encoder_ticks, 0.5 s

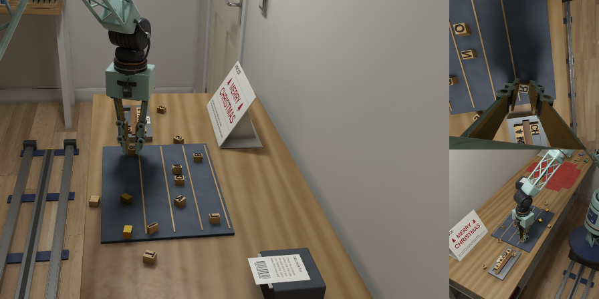R joints -10 41 94 0 44 166, 841 151 50, 0 0 -100, -40 91 0, 24. Torso joints 6. Base. Camera -185 -690 820, 77 40 -51, 50 -86 7
1929,2517,3120,2051,2554,3942,24,6,0,0,2048

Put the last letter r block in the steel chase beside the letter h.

1920,2512,3079,2046,2603,3726,15,6,0,0,2048
